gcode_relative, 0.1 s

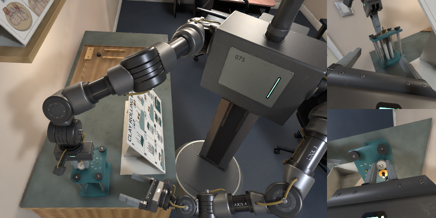R 652 -352 176, 0 0 -100, 61 -79 0, 26. L 600 -182 121, 29 -96 0, -83 -25 -50, 110. Base. Camera 808 41 920, -56 -31 -77, -56 83 7

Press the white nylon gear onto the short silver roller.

T1 G91 G1 X0.0 Y0.0 Z0.0 A0.0 B0.0 C0.0 S0.6
